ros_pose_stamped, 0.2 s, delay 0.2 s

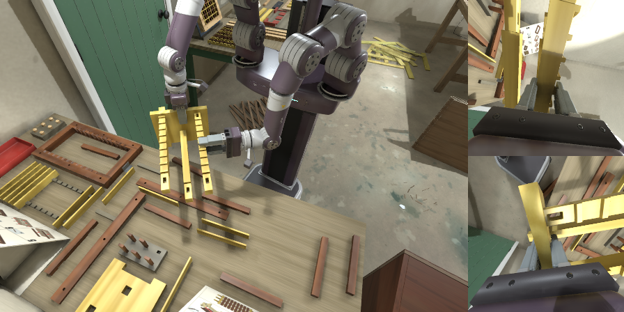R 432 -231 267, 0 0 -100, 70 71 0, 22. L 510 -72 279, 71 -70 -1, 0 0 100, 35. Base. Camera 904 305 845, -55 -36 -75, -56 83 2
right_pose: {position: {x: 0.4319, y: -0.2314, z: 0.2668}, orientation: {x: -0.380, y: -0.925, z: -0.001, w: 0.002}}
right_gripper: {position: 0.0223}
left_pose: {position: {x: 0.5098, y: -0.0719, z: 0.2788}, orientation: {x: 0.654, y: 0.273, z: 0.271, w: 0.651}}
left_gripper: {position: 0.0351}
base: {forward: 0.0000, left: 0.0000, turn_left: 0.000}

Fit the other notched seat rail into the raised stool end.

right_pose: {position: {x: 0.4322, y: -0.2314, z: 0.2680}, orientation: {x: -0.380, y: -0.925, z: -0.003, w: -0.003}}
right_gripper: {position: 0.0000}
left_pose: {position: {x: 0.5020, y: -0.0791, z: 0.2787}, orientation: {x: 0.653, y: 0.274, z: 0.268, w: 0.653}}
left_gripper: {position: 0.0000}
